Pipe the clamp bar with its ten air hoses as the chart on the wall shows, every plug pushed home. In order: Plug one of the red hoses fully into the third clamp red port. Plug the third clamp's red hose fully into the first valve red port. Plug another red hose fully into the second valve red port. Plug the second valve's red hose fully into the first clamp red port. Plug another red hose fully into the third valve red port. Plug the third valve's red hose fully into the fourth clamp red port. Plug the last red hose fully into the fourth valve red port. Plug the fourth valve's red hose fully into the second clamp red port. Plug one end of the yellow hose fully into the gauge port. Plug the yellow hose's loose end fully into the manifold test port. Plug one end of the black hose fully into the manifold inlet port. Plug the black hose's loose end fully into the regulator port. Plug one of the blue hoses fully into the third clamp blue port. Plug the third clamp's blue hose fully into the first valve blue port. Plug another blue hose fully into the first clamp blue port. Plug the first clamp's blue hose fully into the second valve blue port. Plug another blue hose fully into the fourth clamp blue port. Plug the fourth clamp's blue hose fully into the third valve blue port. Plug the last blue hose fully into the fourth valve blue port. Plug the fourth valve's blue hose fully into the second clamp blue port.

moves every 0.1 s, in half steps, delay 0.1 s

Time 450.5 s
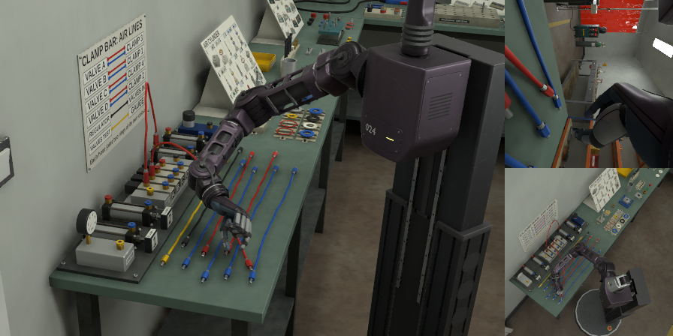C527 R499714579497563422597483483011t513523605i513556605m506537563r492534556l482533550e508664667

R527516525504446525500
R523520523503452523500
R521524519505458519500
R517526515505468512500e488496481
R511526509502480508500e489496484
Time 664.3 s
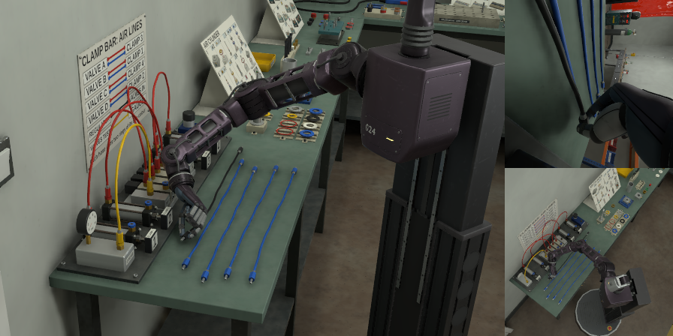C527 R468724607470567432592503462001t514531604i513551605m506538552r491536547l483532545e508661672

hold
Rt500517493
hold
hold
hold
R504492498500494512500
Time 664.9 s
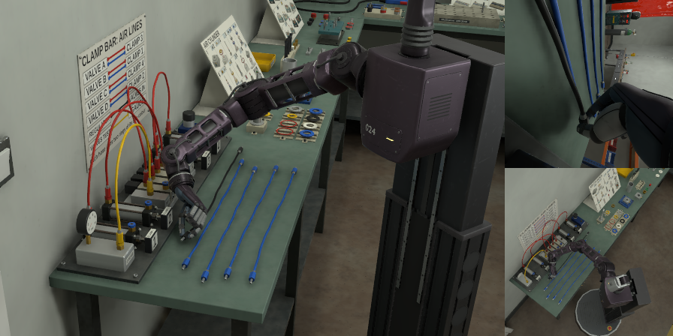C527 R468724607470567432592503462001t514531604i513551605m506538552r491536547l483532545e508661672

R505488499497488524500
R507488500497480540500
R510490499494476553500
R510492499495472560500
R510494499495472560500
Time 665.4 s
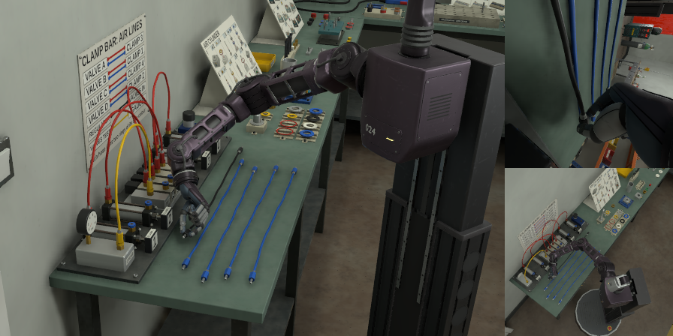C527 R469722606462554425592530475001t514531604i513551605m506538552r491536547l483532545e511658679

R512494500495474560500
R512492500493476559500
R512494503491476558500
R511494504491476558500
R511494504492478556500
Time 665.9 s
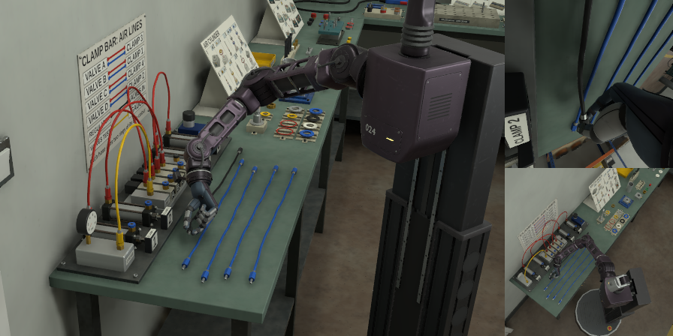C527 R471720606458528414568572490001t514531604i513551605m506538552r491536547l483532545e516655686

R511492504493480554500
R513492505492480553500
R511492509493480551500
R512492512492482549500
R513492510491484546500
